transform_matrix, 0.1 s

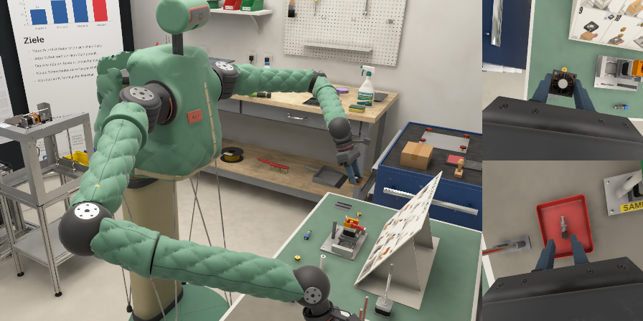R 882 -507 79, 40 0 -92, 4 -100 2, 30. L 668 303 151, 43 -4 -90, -9 -100 0, 41. Base. Camera 1040 -1223 900, -46 79 -41, 86 51 1
right matrix: 0.915 0.039 0.402 0.882 0.043 -0.999 0.000 -0.507 0.401 0.017 -0.916 0.079; gripper: 0.030
left matrix: 0.900 -0.090 0.426 0.668 -0.081 -0.996 -0.040 0.303 0.428 0.001 -0.904 0.151; gripper: 0.041
base: 0.000 0.000 0.000

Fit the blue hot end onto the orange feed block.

right matrix: 0.916 0.153 0.370 0.840 0.153 -0.988 0.030 -0.494 0.370 0.029 -0.928 0.085
left gripper: 0.035
